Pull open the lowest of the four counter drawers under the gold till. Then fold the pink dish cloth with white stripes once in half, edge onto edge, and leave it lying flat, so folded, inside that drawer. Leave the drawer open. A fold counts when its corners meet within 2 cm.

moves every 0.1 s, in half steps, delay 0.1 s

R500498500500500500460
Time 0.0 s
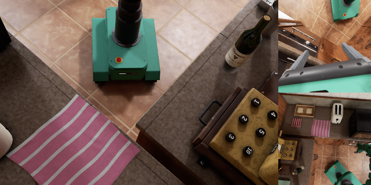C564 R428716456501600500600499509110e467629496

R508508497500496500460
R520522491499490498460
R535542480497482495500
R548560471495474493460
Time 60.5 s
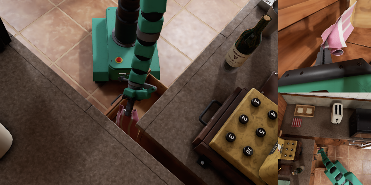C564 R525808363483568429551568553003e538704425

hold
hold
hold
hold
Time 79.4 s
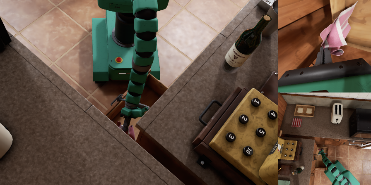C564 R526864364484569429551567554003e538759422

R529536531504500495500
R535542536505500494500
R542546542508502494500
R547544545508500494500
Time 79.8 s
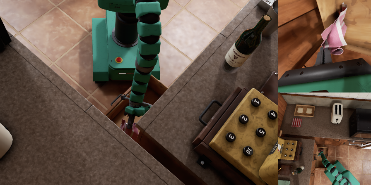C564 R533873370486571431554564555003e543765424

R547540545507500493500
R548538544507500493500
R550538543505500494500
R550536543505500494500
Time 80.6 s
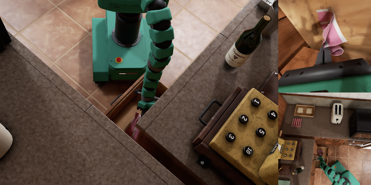C564 R553890388493578438558554561003e560777430

R518514515502500496500
R510506508
hold
hold
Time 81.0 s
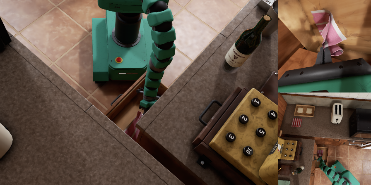C564 R556893391494579439559552562003e562781432

hold
hold
hold
R499498498
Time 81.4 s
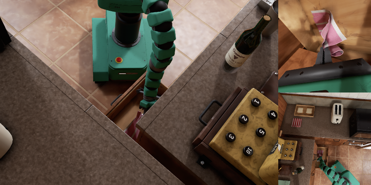C564 R556893391494579439559552562003e562781432

hold
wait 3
R500496500
Re504498499
hold
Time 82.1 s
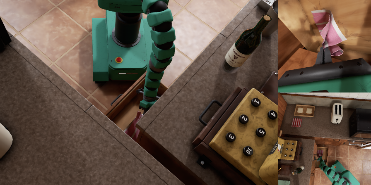C564 R556893391494579439559552562003e562781432

R502492503
hold
hold
hold
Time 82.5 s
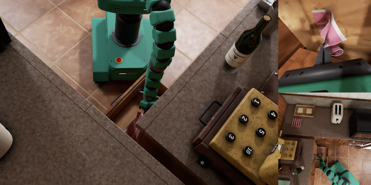C564 R556893391494579439559551562003e562780431

hold
hold
hold
hold
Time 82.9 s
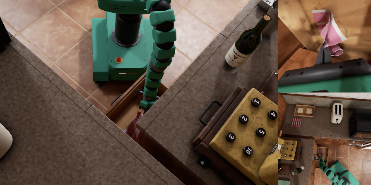C564 R556893391494579439559552562003e562780431

hold
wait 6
R507506507502500499500
R516516516503500498500
R523526523505500497500
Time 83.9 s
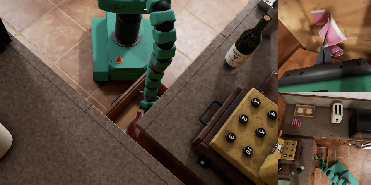C564 R557895392495580440560551562003e563781431

R528532529504500495500
R536540534505500494500
R538544537508500494500
R538546537508500494500
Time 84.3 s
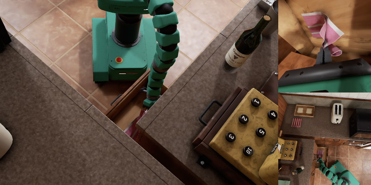C564 R564903398497582443561546564003e568787434

R540546536507500493500
R537548535509500491500
R532552539510500493500
R528554539510500493500
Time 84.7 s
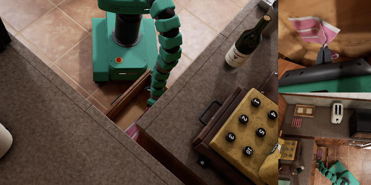C564 R571912404500585447563540566003e573796438

R526554533510502493500
R520558532510500493500
R515554531510500493500
R508530519
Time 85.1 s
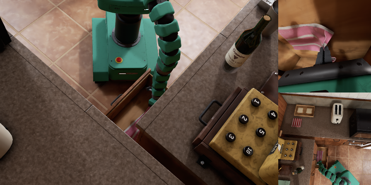C564 R577927413504589455565532568003e575806442

hold
R500498503
hold
hold
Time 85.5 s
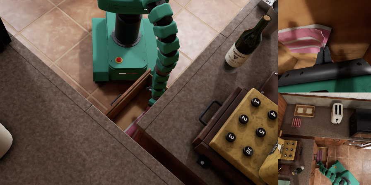C564 R578929414505590456566530569003e574810443

hold
R500496500e502500496
Re503500493
Re504500492
Re504498492
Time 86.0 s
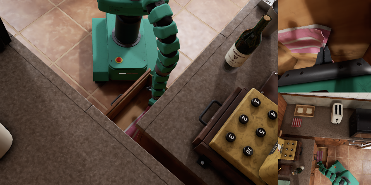C564 R577929415505590456566530569003e575810442

Re505500494
R498498501e504502495
R500500500e505504497
Re502502496
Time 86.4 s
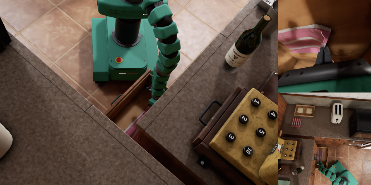C564 R577929415505590456566530569003e575810441

hold
hold
hold
hold
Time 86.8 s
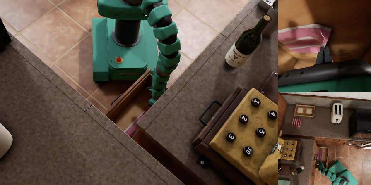C564 R577929414505590456566530569003e576810440

hold
R500516507503500498500
R502534513505500497500
R503534515505500497500
R502522510
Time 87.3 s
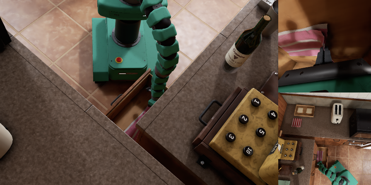C564 R578934416506591458566528569003e575813441

R499510506
R500502503
hold
hold
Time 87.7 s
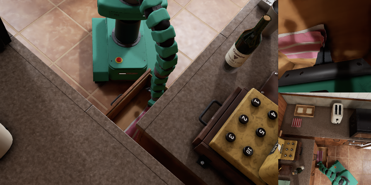C564 R578936417507591459567527570003e574816441

R498498501500500500528
hold
hold
hold
R501498502503500500500
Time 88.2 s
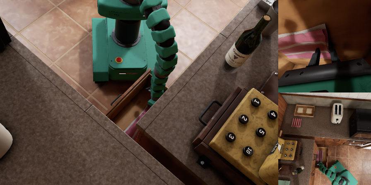C564 R578936417507591459567527570031e574816441

R505496504507500500500
R509490509512500499500
R504472509520502501500
R500454510526504502500
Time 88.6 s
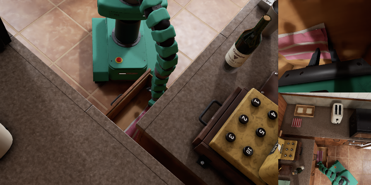C564 R579936418507593463567523571031e574814440

R492446503521512502500
R486452498514518500500
R484472494506526498500
R483490490499532496500
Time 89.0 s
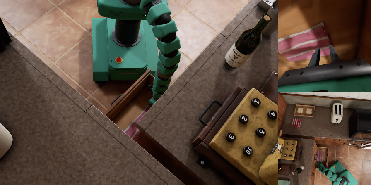C564 R577926419504597476572514568031e574802435

R483500490495536496500
R481502491494536495500
R481500491494536495500
R483500490494536495500
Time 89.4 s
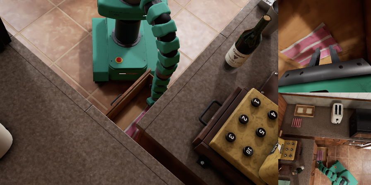C564 R573926417501596474587512548031e573802435

R483500490494536495500
R483500490495534493500
R483500490495534493500
R483500490495536493500
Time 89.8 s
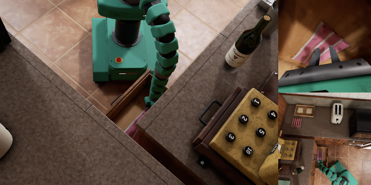C564 R570927415498595470597509523031e572803435

R485500489494536492500
R485500489494534492500
R486500490495530493500
R489498491497526495500
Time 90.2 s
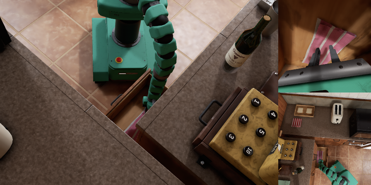C564 R567927413496595468600504499031e570805434

R491498491497522495500
R494498495498516497500
hold
hold
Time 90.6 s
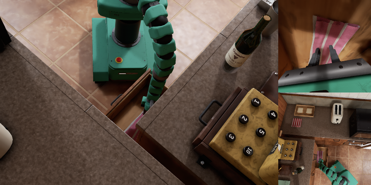C564 R564927411493594467598500480031e569805434

hold
hold
R488498484498500501495
R476498466
R460498447496502501500
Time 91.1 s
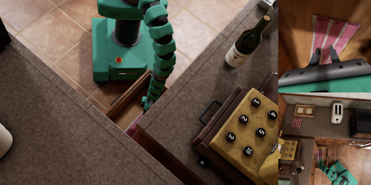C564 R564927410493594466598500479031e569805434

R450498435493502500500
R444500424491502501500
R442498418490504502500
R445498421
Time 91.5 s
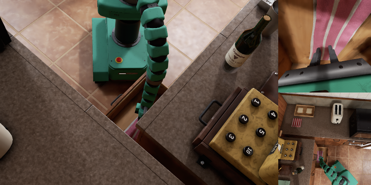C564 R554928396492592463598500478026e559807428

R449496428492502503500
R460496447
R473498465496502501500
R490498482
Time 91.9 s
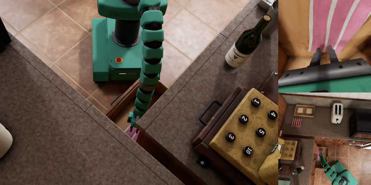C564 R543928382489590459597501476026e552810425

R498496497497500500500
R500496500
hold
hold
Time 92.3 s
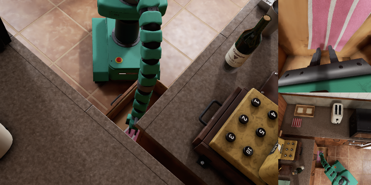C564 R541928379490590457597500476026e550811425

hold
R501502502
R501514502e500518500
R500528500e500532500
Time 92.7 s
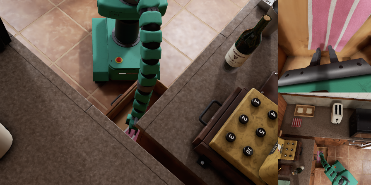C564 R542929380490590457597500476026e550812425

R500534500e500538500
R500528500e502532499
R500514500e499518498
R500500500e500504500
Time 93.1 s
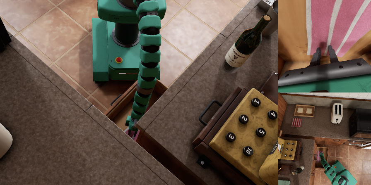C564 R542936380490590457597500476026e550819425

Re501502502
hold
hold
hold
R500502500
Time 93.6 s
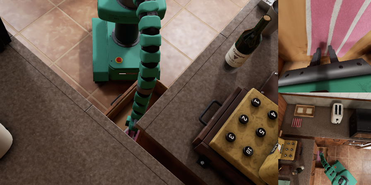C564 R542936380490590457597500476026e550819425

R500506500
R502508499
R500508497
R500508497
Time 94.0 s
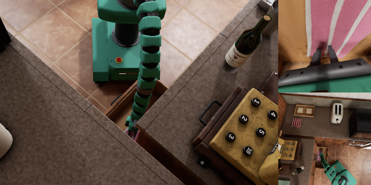C564 R542938380490590457597500476026e551821425

R500498500
hold
R500498497500500500500
hold
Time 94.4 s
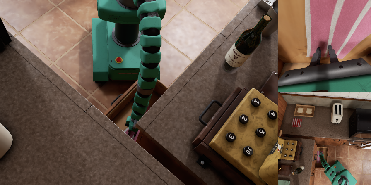C564 R542938379489590457597500476026e551821425

hold
hold
R499498498500500500490
R500498497500500500490
